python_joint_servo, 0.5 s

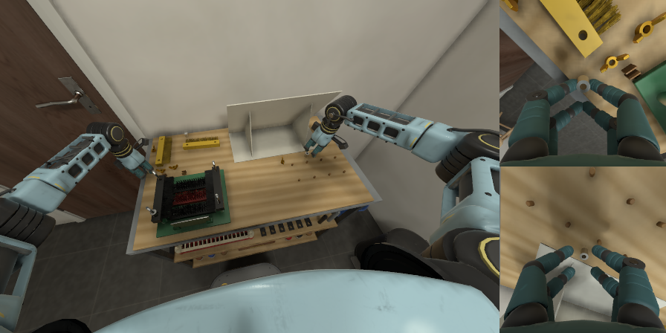R joints 73 63 -87 86 -100 70 84, 531 -375 76, 14 0 -99, -50 86 -7, 25, tips 18 -20 131, 19 20 131, -19 20 131, -19 -20 131. L joints 63 39 -68 57 70 -82 65, 579 335 36, 0 0 -100, -64 -77 0, 11, tips 19 15 130, 19 -13 130, -19 -6 128, -19 6 128. Torso joints 679. Base. Head -11 54. Camera 126 -15 609, 57 -12 -81, -20 -98 0
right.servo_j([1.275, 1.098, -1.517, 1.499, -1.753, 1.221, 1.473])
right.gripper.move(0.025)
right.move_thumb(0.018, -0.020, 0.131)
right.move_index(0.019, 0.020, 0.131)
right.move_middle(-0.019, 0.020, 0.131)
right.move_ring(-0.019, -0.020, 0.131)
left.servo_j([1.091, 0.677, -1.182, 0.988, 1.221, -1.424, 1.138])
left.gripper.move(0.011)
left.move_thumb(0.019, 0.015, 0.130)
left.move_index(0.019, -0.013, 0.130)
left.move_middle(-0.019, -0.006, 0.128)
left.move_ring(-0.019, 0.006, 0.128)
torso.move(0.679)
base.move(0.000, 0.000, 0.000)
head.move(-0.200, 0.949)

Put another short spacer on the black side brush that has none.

right.servo_j([1.277, 1.099, -1.516, 1.501, -1.753, 1.223, 1.473])
right.gripper.move(0.024)
right.move_thumb(0.018, -0.021, 0.131)
left.servo_j([1.173, 0.876, -1.128, 1.466, 1.305, -1.669, 1.235])
left.gripper.move(0.000)
left.move_thumb(0.019, 0.006, 0.127)
left.move_index(0.019, 0.000, 0.125)
left.move_middle(-0.019, 0.001, 0.125)
left.move_ring(-0.019, -0.001, 0.125)
